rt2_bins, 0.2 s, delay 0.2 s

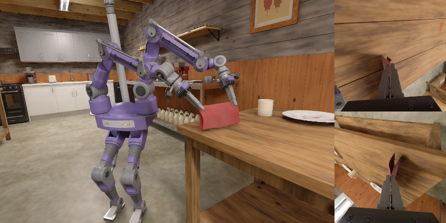R 215 558 859, -7 69 -72, -69 -56 -46, 2. L 79 722 856, 36 30 -88, 68 56 47, 2. Camera 1043 594 1021, -95 -23 -21, -23 97 -4

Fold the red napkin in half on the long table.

0 111 114 113 136 117 128 239 111 114 113 137 118 128 239
